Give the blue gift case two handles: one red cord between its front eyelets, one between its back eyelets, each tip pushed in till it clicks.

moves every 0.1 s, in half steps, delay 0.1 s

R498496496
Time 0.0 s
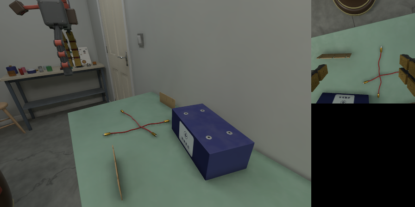C525 R434523365500600500463500593132e355407316

B503500500
B509500500
R501498499 B518500500
B527500501
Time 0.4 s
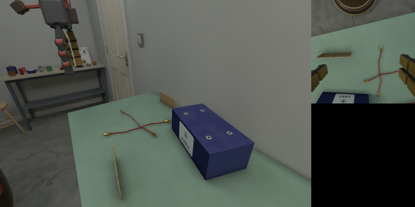C525 R437523365501600501463500593132e358407318

B534500501
B538500501
B540500500
B539500500
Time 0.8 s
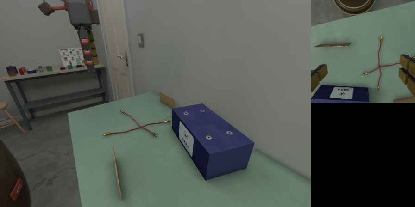C525 R450524371500600500463500593132e368407322

B534500500
B527500501
B519500501
hold
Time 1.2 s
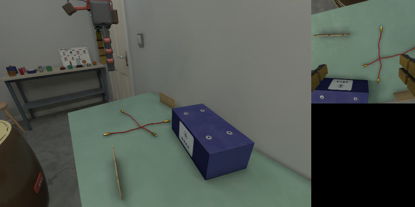C525 R461524375500600500463500593132e380407326

hold
hold
hold
hold
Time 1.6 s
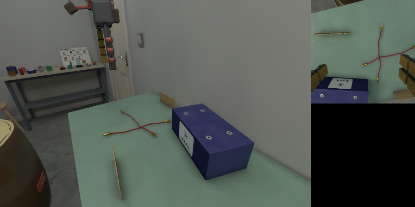C525 R461523375501600500463500593132e382407327

hold
hold
hold
hold
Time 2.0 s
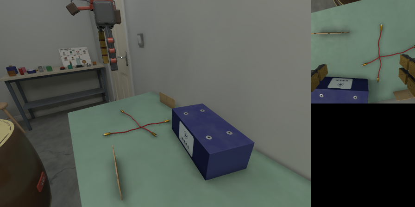C525 R462523376500600500463500593132e382407327

R496496504500496500497
R496498513500492500492
R495500523500486500500
R493500529501480499484
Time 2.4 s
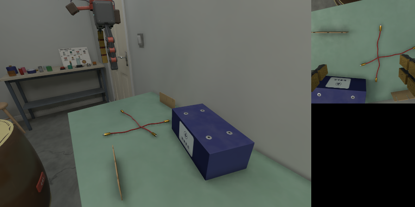C525 R462523378500600500460500592132e383407328

R490502537501476499500
R489504544503472500481
R488508549503470500500
R489510550504468498490
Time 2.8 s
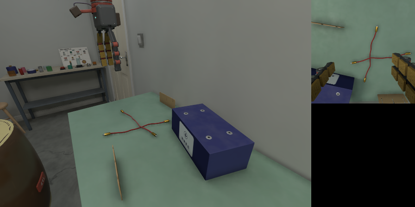C525 R460525386500600501444500583108e384408331

R489512547504468498500
R490514546503468500489
R490518546501470499500
R490520546501470499490
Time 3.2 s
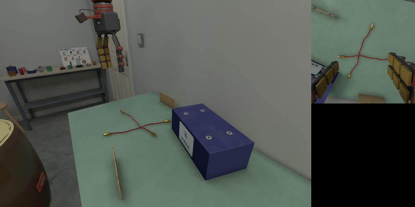C525 R458528396501600502427499568094e387409335

R490522543503470500500
R490524540503470500490
R492526541504470498500
R492528541504470498491
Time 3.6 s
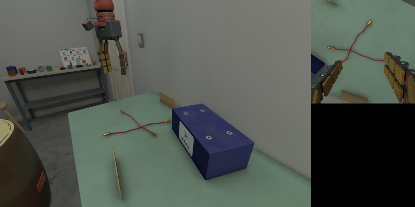C525 R456533406501600503414499552081e390411341

R492528541504470498500
R493530540501470499492
R491530539501470499500
R490532537503470500492
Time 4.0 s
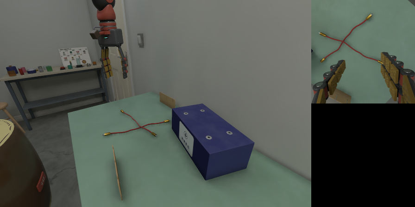C525 R455541416501600504404499530069e394415349

R490534534503470500500
R490536534503470500493
R490536534501472499500
R491538533501472499494
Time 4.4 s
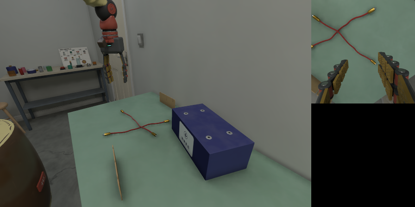C525 R453548422499600505401499512059e396418353

R493536534503472500500
R493538534503470500494
R494538533503470500500
R494540530501470499495
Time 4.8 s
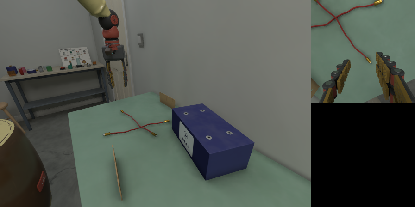C525 R452557431499600505401499489050e400424362

R493542529501472499500
R494544530501472499496
R493550529503470500500
R492556526503470500496
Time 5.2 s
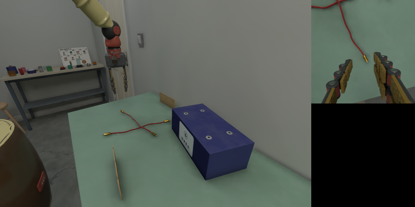C525 R451567438498600505405499468043e403430369

R492562523501470499500
R495566523500470500500
R495564523500472500500
R497558521503476500497
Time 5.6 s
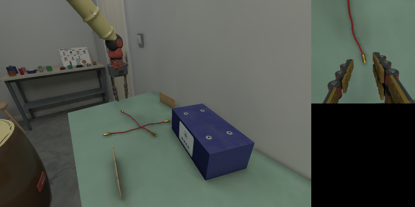C525 R450581443496600504414499450040e407439378

R496548516503480500507
R498538511501484499500
R497526509501488499500
R496518504501492499500
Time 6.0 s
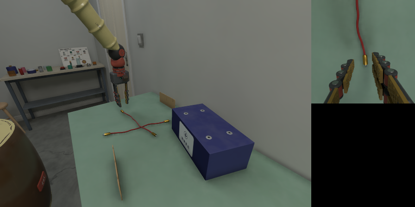C525 R450590446496600504420499440037e409445382

R499506501
R499500499500498500500
hold
hold
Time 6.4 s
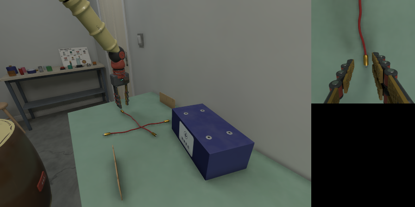C525 R449591447496600504422500438037e409446383

hold
hold
R498496496
hold
R497494494
R497492494
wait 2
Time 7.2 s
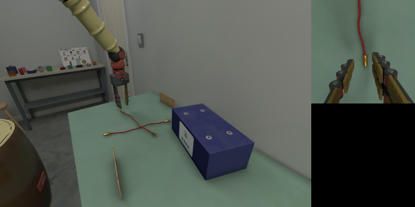C525 R449590446496600504422500438037e409446383

R500496497
hold
R500498497500500500486
R499502499
R497506497
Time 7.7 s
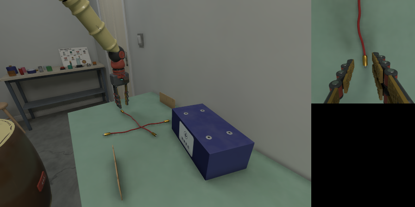C525 R449591446496600504422499438037e409446383

R497508497
R498508496
R498508496
R497508494
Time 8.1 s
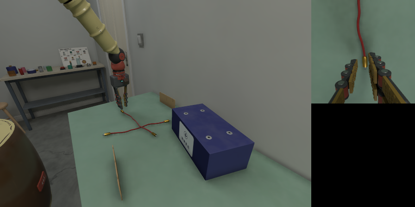C525 R449593446496600504422499438023e410447383

R497508494
R498506496499500499500
R498506496
R498508496
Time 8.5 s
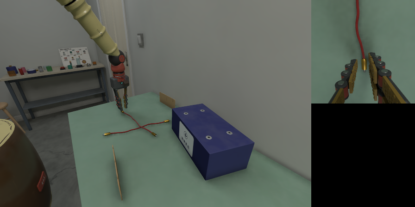C525 R449595446496600503422499438023e410448384

R498510496
R498508496
R499506499501498499500
R497508497
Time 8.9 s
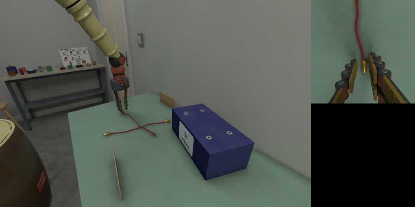C525 R449598445497600503422499438023e411450385

R497508497
R498508496
R499508499
R499508499
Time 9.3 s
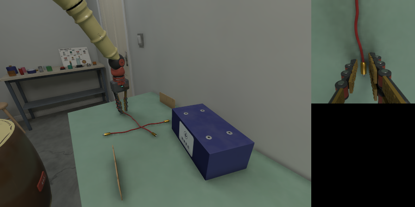C525 R449600445497600503422500437023e411451386

R499504499
R500502497
hold
R500500497
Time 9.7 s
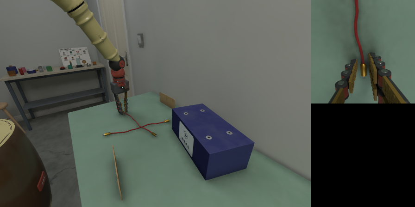C525 R449602445497600503422500437023e411452386

R499498499
R497500497
hold
R500498497
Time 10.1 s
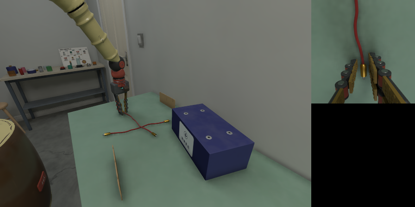C525 R448602445497600504422500437023e411453387

R500498497
R500498497
hold
hold
hold
hold
R499498499
hold
R499496499
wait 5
R500496497500500500484
hold
hold
R499496499
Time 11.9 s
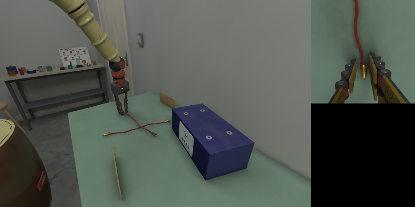C525 R449603446497600503422500437023e412453387

hold
hold
hold
hold
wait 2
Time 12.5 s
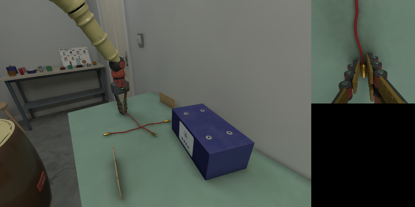C525 R449603446497600503422500437012e411453387

hold
hold
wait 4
R503488497499500499500
R505480494
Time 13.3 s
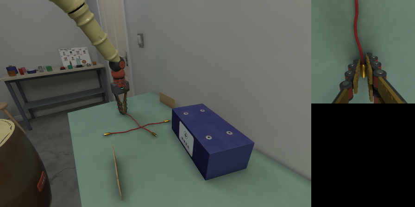C525 R449603446497600503422500437011e411453387

R511468494497500497500
R515460490496500496500
R522452491494500495500
R526450486491500495500
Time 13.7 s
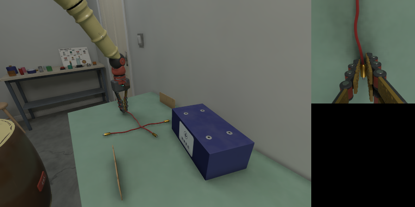C525 R451598445499600501422500437011e411450385

R529452483488500492500
R533452482485500489500
R538452483484500488500
R540452483483498486500
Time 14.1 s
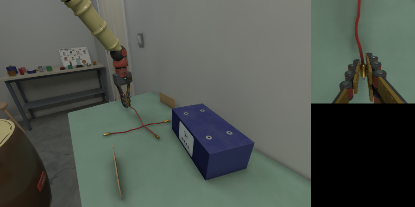C525 R457589442504600495422500437011e410446383

R543454480481498485500
R546456480480498484500
R547458479478500482500
R549464477477500481500
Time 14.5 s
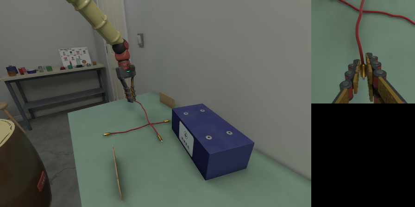C525 R467579438515597481423499436011e410445384

R549466477477498481500
R547468476477498481500
R546470474477498481500
R543472472477500481500
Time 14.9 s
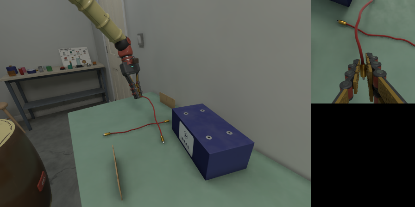C525 R476573435525591468423499436011e410447386

R541472473478498480500
R541476473478498480500
R539478473478498482500
R536480473478500482500
